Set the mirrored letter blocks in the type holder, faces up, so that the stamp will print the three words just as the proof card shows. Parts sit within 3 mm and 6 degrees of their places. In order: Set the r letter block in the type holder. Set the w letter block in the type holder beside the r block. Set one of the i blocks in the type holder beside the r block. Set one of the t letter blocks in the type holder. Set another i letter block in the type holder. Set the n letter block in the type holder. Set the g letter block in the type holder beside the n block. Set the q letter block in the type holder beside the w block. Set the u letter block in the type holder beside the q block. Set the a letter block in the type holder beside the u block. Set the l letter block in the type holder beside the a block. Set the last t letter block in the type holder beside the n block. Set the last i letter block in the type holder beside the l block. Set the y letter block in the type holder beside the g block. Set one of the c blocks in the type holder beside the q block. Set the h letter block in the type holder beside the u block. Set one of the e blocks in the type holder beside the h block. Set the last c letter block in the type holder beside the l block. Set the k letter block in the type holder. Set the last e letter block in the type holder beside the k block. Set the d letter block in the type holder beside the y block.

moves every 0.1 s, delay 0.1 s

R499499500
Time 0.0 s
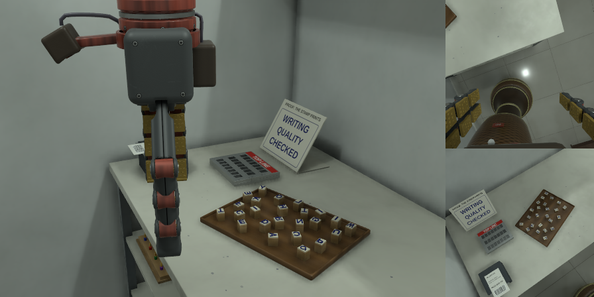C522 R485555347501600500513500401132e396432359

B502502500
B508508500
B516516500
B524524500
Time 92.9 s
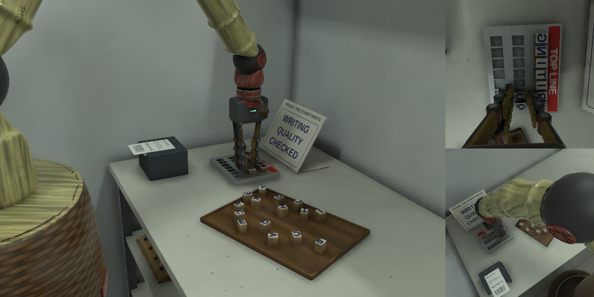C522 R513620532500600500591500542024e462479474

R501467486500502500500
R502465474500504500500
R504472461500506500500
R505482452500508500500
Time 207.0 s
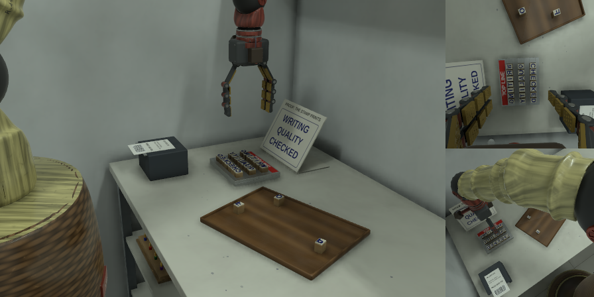C522 R513585537500600500409500459101e454462467

done
